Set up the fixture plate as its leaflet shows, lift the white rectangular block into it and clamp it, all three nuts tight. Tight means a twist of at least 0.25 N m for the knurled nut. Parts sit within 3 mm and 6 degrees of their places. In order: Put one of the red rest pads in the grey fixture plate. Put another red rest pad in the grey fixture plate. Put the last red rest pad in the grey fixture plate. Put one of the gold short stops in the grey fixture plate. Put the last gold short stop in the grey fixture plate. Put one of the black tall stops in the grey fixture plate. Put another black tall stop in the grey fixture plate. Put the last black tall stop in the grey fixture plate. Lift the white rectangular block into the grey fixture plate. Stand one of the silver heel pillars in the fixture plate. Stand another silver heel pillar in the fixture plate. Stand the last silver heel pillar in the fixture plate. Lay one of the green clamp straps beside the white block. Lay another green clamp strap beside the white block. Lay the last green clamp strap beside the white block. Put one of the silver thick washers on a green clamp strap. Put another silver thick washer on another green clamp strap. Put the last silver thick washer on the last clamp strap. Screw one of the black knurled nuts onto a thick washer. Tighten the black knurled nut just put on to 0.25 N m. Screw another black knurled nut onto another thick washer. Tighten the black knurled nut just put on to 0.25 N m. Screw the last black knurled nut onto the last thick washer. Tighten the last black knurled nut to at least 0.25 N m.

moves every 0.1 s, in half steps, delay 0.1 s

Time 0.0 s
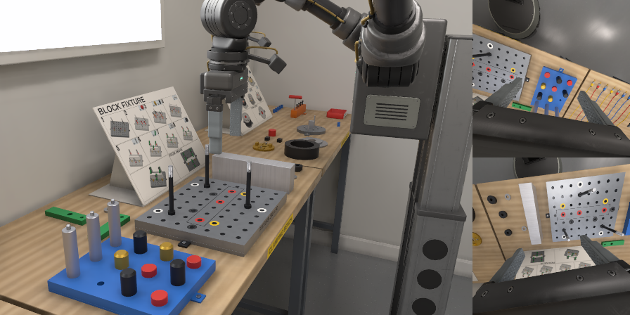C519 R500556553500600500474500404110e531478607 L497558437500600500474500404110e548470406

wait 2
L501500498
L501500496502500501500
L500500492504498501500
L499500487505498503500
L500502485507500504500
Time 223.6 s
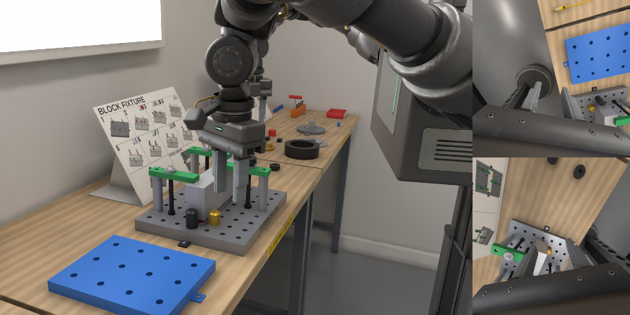C519 R512579564500600500596500528055e553492605 L499574414500600500435500576039e508485358

R503500623502438501500e561514537
R503500623502438501500e553510528
R502510618502440501500e541516523
R501528616502442501500e528520518
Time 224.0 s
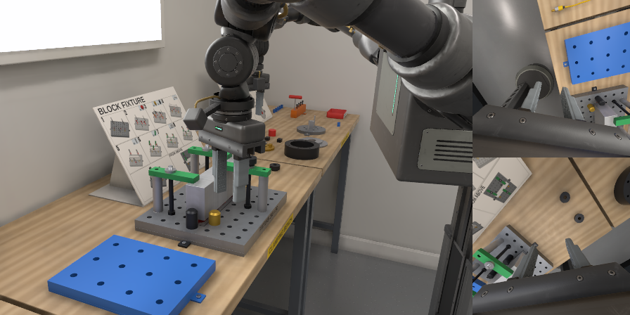C519 R512580591500600500574500567055e567496613 L499574415500600500435500576039e509485358

R501556599502452501500
R501582577502462501500
R500604546502476501500
R498616522502488501500e485572509
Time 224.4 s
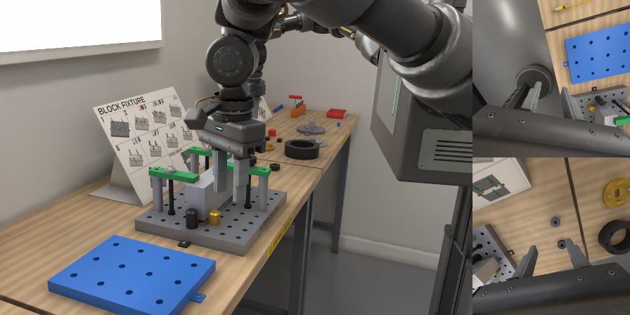C519 R513591612500600500545500589055e571503617 L499574415500600500435500576039e509485358

R498608506e486576507
R500594500e489568503
R497568497e493548502
R498542499e496526501
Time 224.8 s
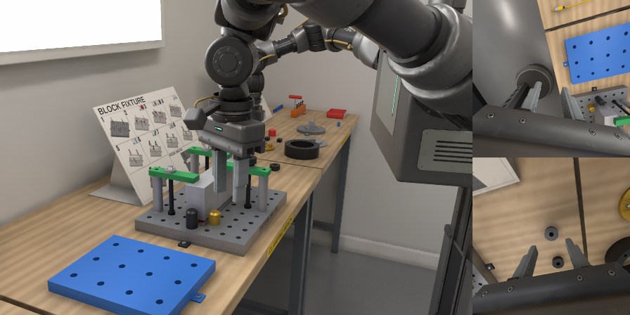C519 R513614615501600500540500592055e567517618 L499574415500600500435500576039e509485358

R499520498
hold
hold
hold
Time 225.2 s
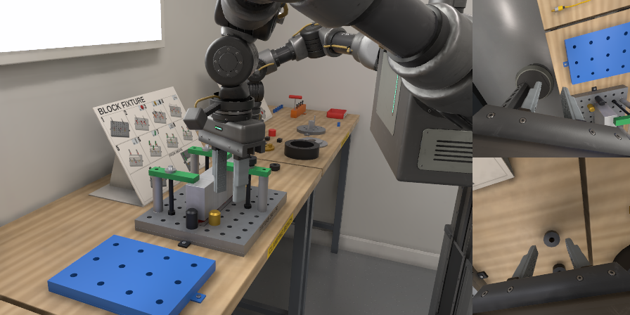C519 R513620615500600500540500592055e566521618 L499574415500600500435500576039e509485358

R499510502
R501522502
R502536501
R500542500
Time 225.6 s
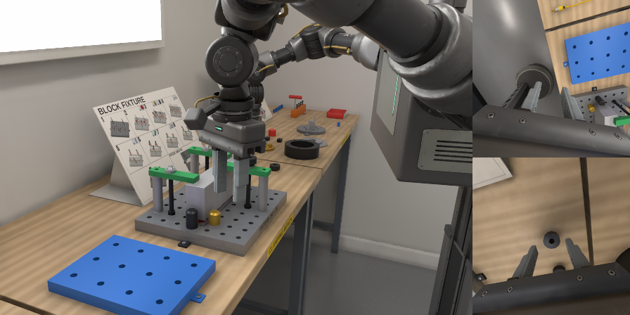C519 R513622615500600500540500592055e566522617 L499574415500600500435500576039e509485358

R502538501
R502528501
R500514500
hold
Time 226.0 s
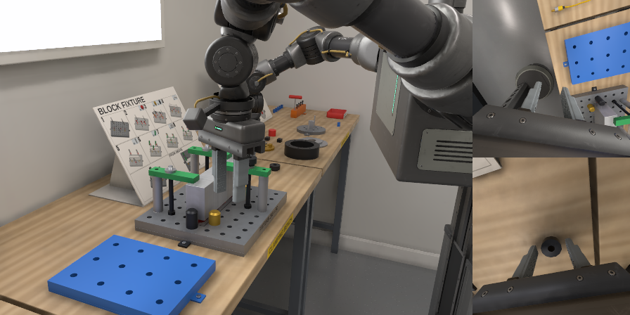C519 R513630615500600500540500592055e564526617 L499574415500600500435500576039e509485358

hold
R500498500500500500470
hold
hold
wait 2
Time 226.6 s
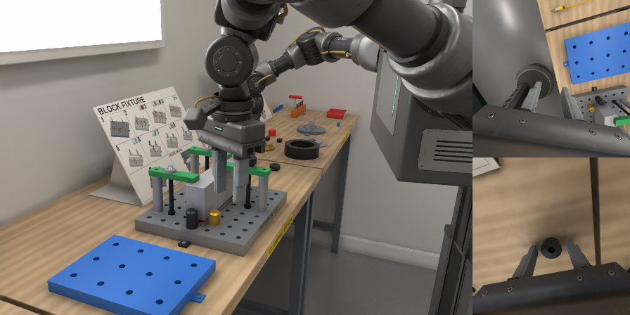C519 R513630615500600500540500592055e564526617 L499574415500600500435500576039e509485358

hold
hold
hold
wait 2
R500488500
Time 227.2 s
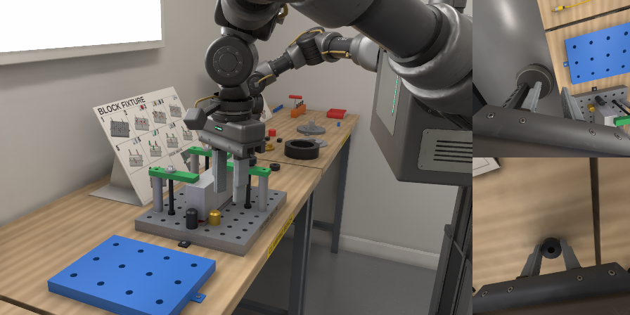C519 R513630615500600500540500592036e564526617 L499574415500600500435500576039e509485358

R500470500
R500440500
R501414498
R501392498
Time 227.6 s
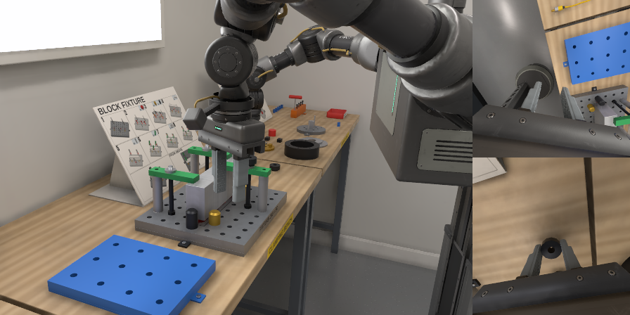C519 R513624615500600500540500592036e566523618 L499574415500600499435500576039e509485358

R501382498500498500500e520444503
R498380491500492500500e516444500
R492382481501482498500e502440492
R482396458501462498500e484432481
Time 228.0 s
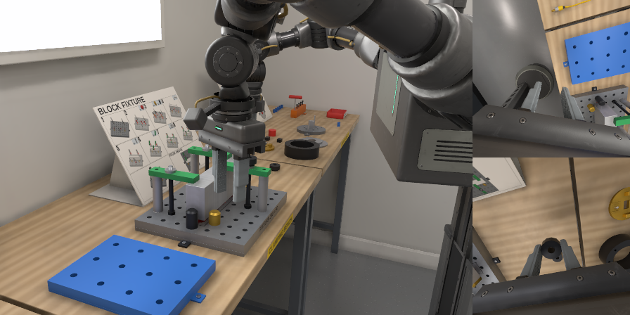C519 R513599615499600501538500593036e571512619 L499574415500600500435500576039e509485358

R469414436501442498500e468428471
R463440420501428498500e458434464
R462468416499424498500e451456464
R460486415498420499500e448470463
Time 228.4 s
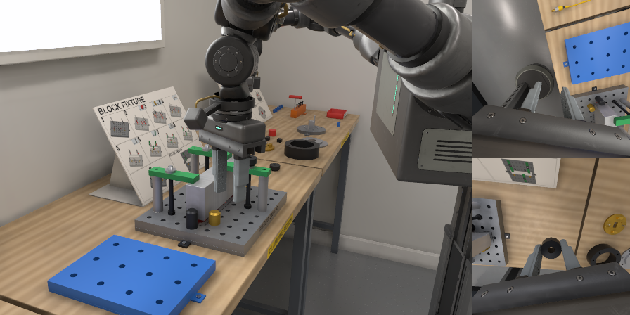C519 R507581603499600501500499600036e566498613 L499574415500600499435500576039e509485358

R460496415498420499500
R462500418500422500500
R462498416499422502500
R461498413498420501500
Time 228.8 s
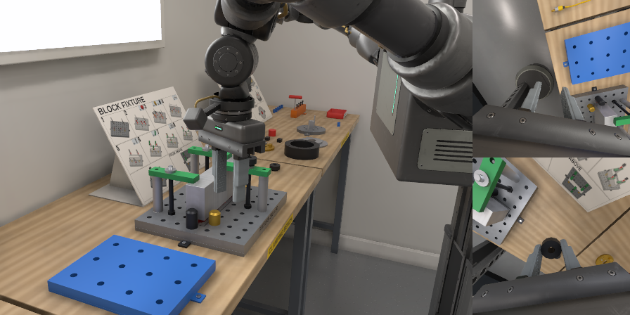C519 R499580585500600501444499583036e554493605 L499574415500600499435500576039e509485358

R461498413498420499500
R461498413500422500500
R462498416500422500500
R462500416500420500500
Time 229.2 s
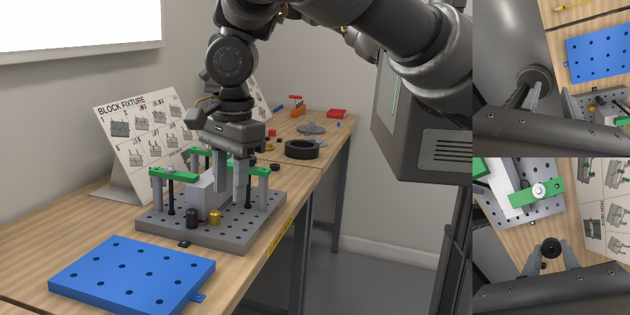C519 R491580566500600500407500538036e542490594 L499574415500600499435500576039e509485358

R464502418500422500500
R469514430500436500500
R475530444500448500500
R486536467498468501500
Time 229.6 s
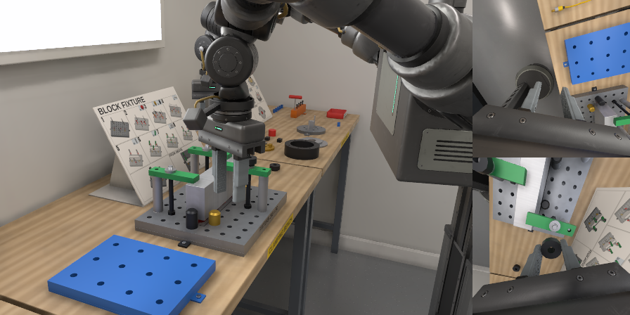C519 R483581549500600500401500483036e531489581 L499574414500600500435500576039e509485358

R493530488498488501500
R500516500
R501504502500500500500
hold
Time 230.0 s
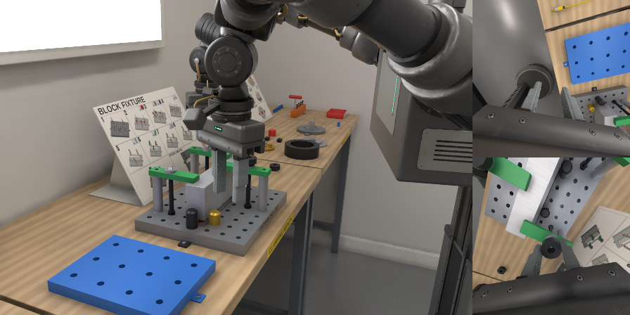C519 R481587544500600499405500469036e527493578 L499574415500600500435500576039e509485358

R501498498
hold
hold
R502508501
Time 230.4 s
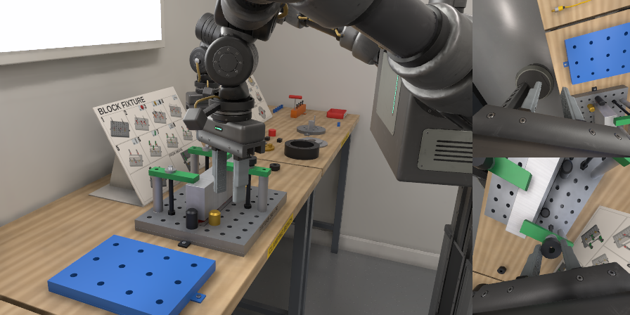C519 R481587544500600499405500469036e527493578 L499574414500600500435500576039e509485358

R502516501
R502518501
R500514500
hold
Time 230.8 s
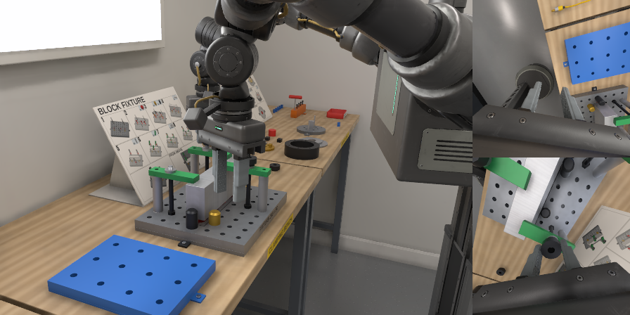C519 R481590544500600499405500469036e527494578 L499574415500600500435500576039e509485358

R500502500
hold
hold
R500502500500546500500
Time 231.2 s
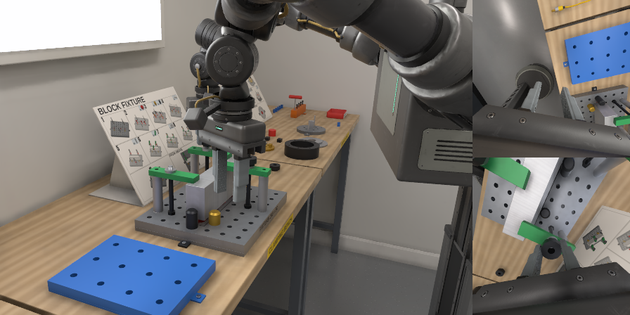C519 R481591544500600499405500469035e526495578 L499574415500600500435500576039e509485358

R500502500500594500500
R500502500500614500500
R500502500500614500500e497520505
R500502500500614500500
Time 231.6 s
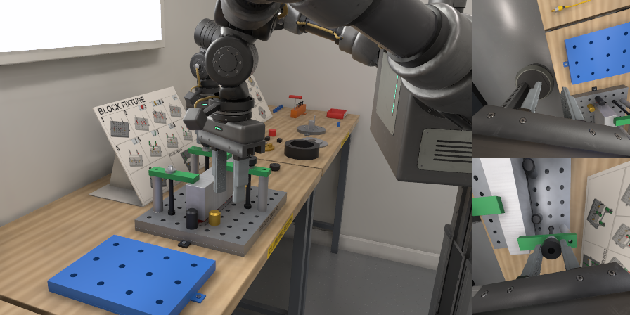C519 R481591544500600500405500533035e526498579 L499574415500600500435500576039e509485358

R500502500500618500500
R502502501500616500500e499512504
R502502501500616500500e499498498
R502502501500614500500
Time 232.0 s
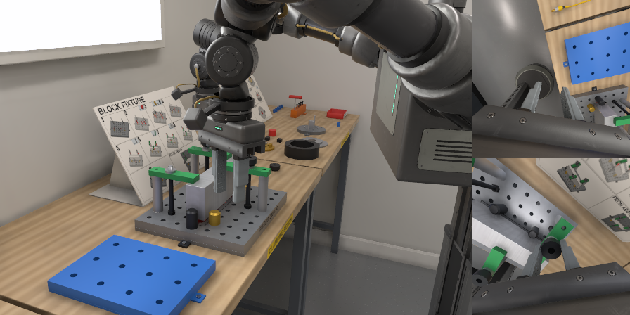C519 R481591545500600500464500593035e526501581 L499574415500600500435500576039e509485358

R502502499500614500500e499500498
R502502499500612500500e499496496
R502502499500614500500e499502498
R502502499500616500500e499500498
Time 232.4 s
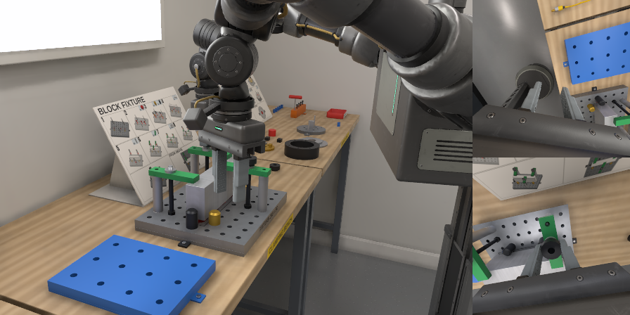C519 R481591545500600500546500589035e526501580 L499574415500600500435500576039e509485358

R502502499500616500500
R502502499500614500500e499500498
R501502498500614500500e497498495
R501502496500616500500e499500498
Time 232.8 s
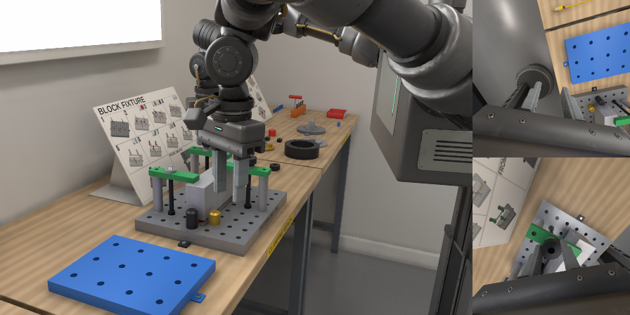C519 R481591545500600500597500523035e526501580 L499574415500600500435500576039e509485358

R501502496500614500500e499500498
R501502496500612500500
R501502498500614500500e499498498
R501502498500616500500
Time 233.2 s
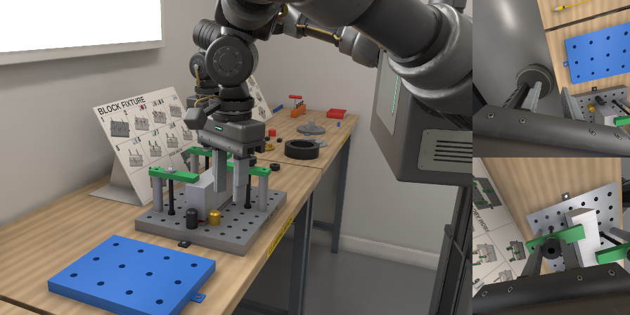C519 R481591545501600500581500442035e526501580 L499574415500600500435500576039e509485358

R499502498500614500500e499506502
R499502498500614500500e499498498
R499502498500606500500
R499502498500566500500
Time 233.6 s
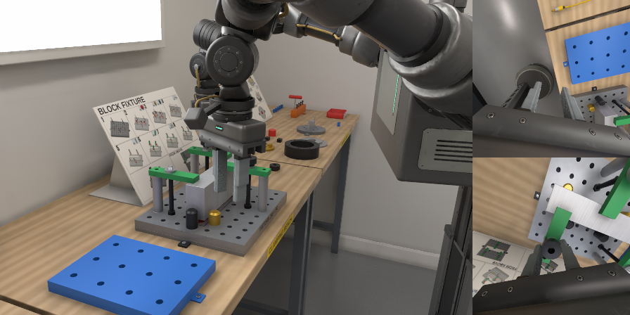C519 R481591545500600500511500401035e526501580 L499574415500600500435500576039e509485358

R499502498500526500500
hold
hold
R499504498500498500514
hold
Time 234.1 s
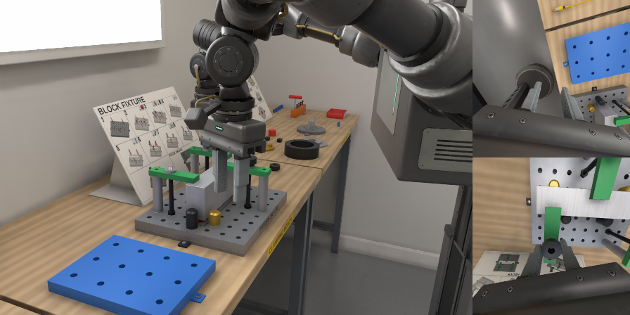C519 R481591545500600499490500401035e526502581 L499574415500600500435500576039e508485358

hold
hold
R499498502500492500500
R501498502500452500500e500488494
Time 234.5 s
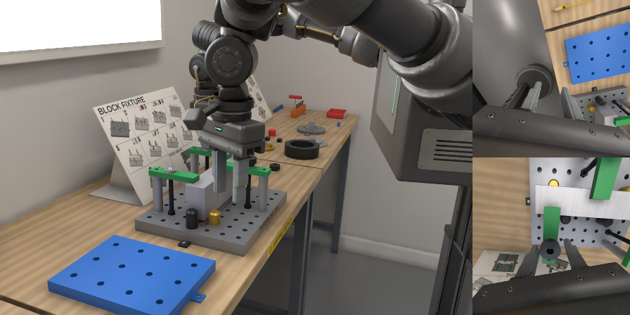C519 R481592544501600499491500400049e526503581 L499574414500600500435500576039e509485358

R502498501500408500500
R500498500500386500500e501476490
R500500500500384500500
R500500500500382500500
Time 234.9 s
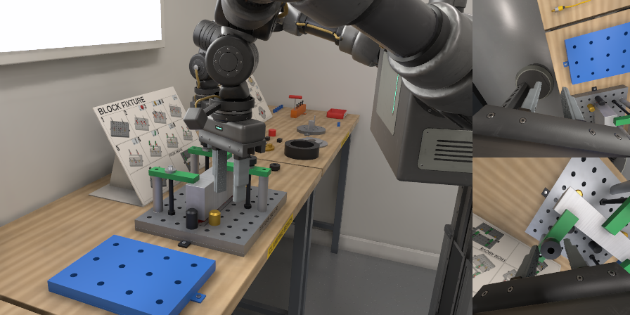C519 R481592545501600500555499416049e526499579 L499574415500600500435500576039e509485358

R500500500500384500500e501478488
R500498500500384500500e500486492
R500498500500382500500
R500500500500382500500e500500500
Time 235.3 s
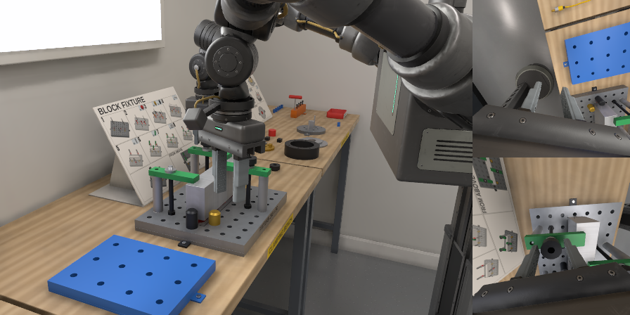C519 R481591544501600500599499488049e526495577 L499574415500600500435500576039e509485358

R500500500500382500500
R500500500500382500500e502498501
R500498500500382500500e501504504
R502500501500384500500
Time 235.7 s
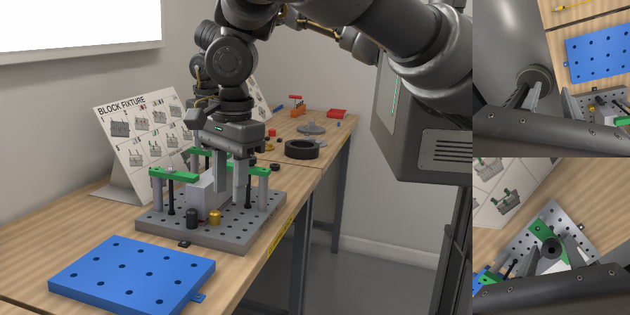C519 R481592544500600501572500569049e526495577 L499574415500600500435500576039e509485358

R500500500500384500500e501500502
R500500500500384500500
R500500500500386500500e501504504
R501498498500382500500
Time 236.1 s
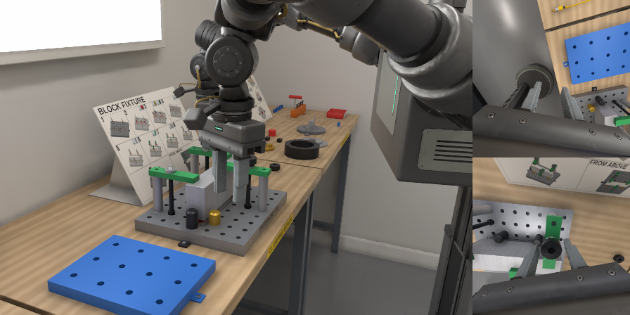C519 R481592544500600500495500600049e526495577 L499574415500600500435500576039e509485358

R500500500500382500500e501502502
R500500500500382500500
R500500500500384500500e501500502
R500498500500382500500e501504504
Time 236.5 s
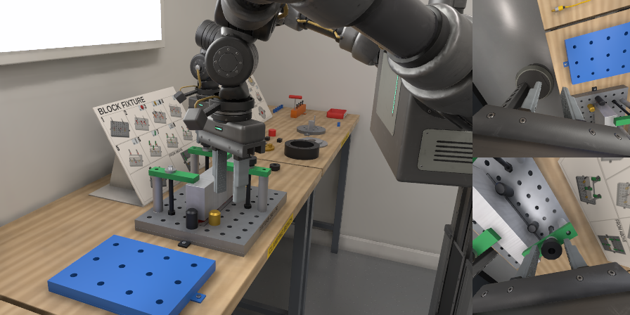C519 R481592544499600500420499560049e526495577 L499574415500600500435500576039e509485358

R502500501500382500500
R500500500500382500500e500500500
R500498500501390498476
R502500501501432498500
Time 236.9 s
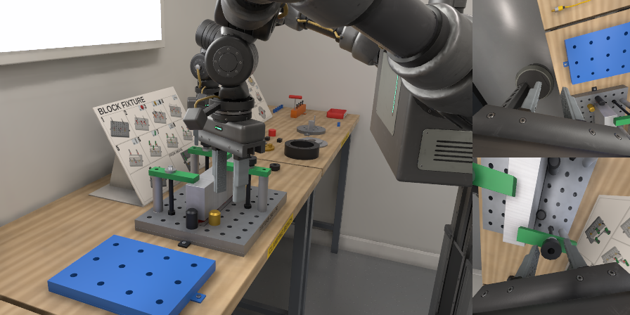C519 R481591544499600499403499477049e526495578 L499574415500600500435500576039e509485358

R500500500500476500500
hold
hold
hold
R500498500500508500500
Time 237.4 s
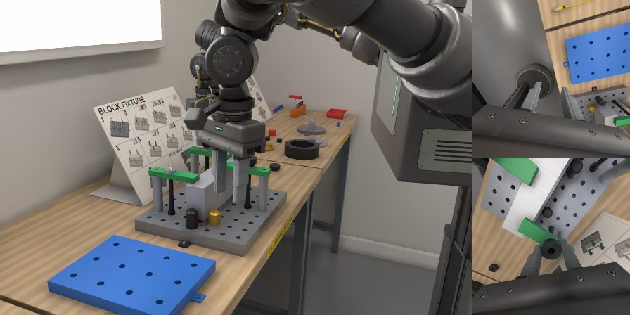C519 R481591544500600500409500458037e526494577 L499574415500600500435500576039e509485358

R500498500500548500500
R500498500499592502500
R500498500499614502500
R500498500500618500500
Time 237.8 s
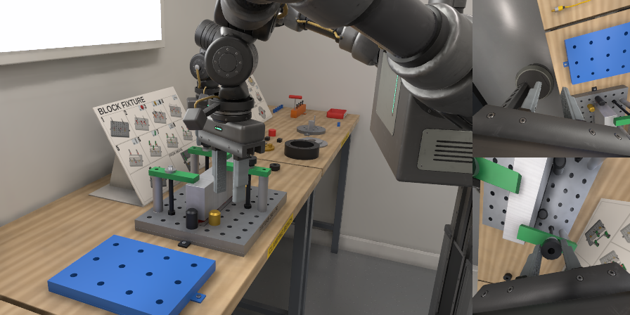C519 R481591544500600500400500491037e526496578 L499574415500600500435500576039e509485358

R500498500500618500500
R500500500499618502500
R502500501502618501500e500512506
R502500501502616501500e499498498
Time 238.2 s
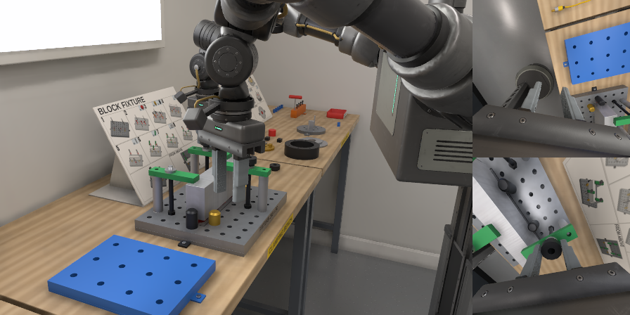C519 R481592544500600500430500571037e526501581 L499574415500600500435500576039e509485358

R502500501500616500500
R502500499500616500500e499496496
R502498499502618501500
R502498499500618500500e499500498
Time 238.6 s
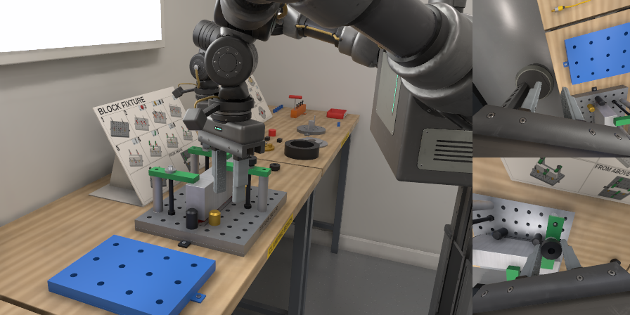C519 R481592545500600500509500600037e526501581 L499574415500600500435500576039e509485358

R502500499500618500500e499498498
R502500499500616500500
R502500499500616500500e499494496
R503500497500616500500
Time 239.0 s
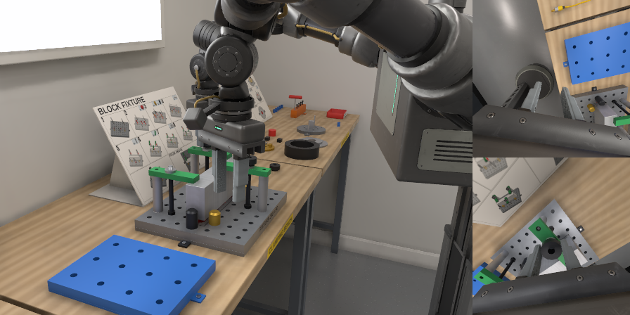C519 R481592545500600501583500556037e526502581 L499574415500600500435500576039e509485358

R501500496500618500500e499500498
R501500496500618500500e499498498
R501500496500618500500
R501500496500616500500e500500500
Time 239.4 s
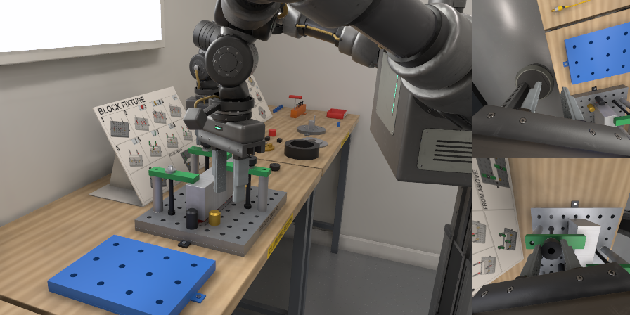C519 R481592545500600501596500473037e526501580 L499574415500600499435500576039e509485358

R501498496499616502500
R499500498499616502500e502496501
R499500498500616500500e501494498
R499500498499608502500
